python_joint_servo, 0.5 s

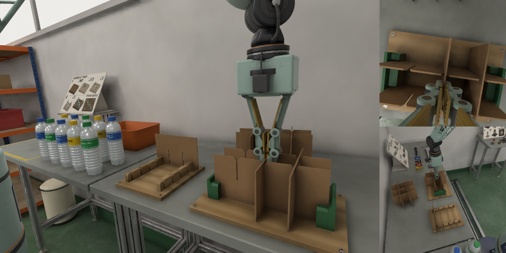R joints 59 44 94 0 42 -59, 463 -710 123, 0 0 -100, 1 -100 0, 2. Torso joints 167. Camera -53 -844 325, 80 56 -20, 56 -83 -7
arm.servo_j([1.021, 0.768, 1.641, -0.005, 0.731, -1.024])
arm.gripper.move(0.002)
torso.move(0.167)

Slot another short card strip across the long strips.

arm.servo_j([1.022, 0.768, 1.642, -0.005, 0.730, -1.025])
arm.gripper.move(0.020)
